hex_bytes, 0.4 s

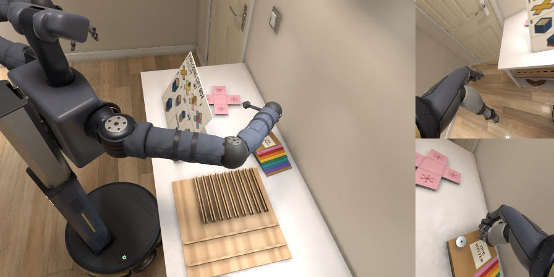R 308 910 820, 0 100 0, 38 0 92, 6, tips 15 36 125, 24 58 126, 6 58 125, -10 41 66, -22 40 60. L -501 719 1096, 0 100 0, -66 0 -75, 96, tips 15 12 123, 21 -106 124, 4 -106 125, -13 -107 122, -28 -104 102. Base. Camera 1002, 5 78 63, 100 -6 0

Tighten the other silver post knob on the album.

76E8957F080A7F94A5EE0800800800800800800800800800800800800800800800800800800800800800000800800800800800800800800800800800800800800800800800800
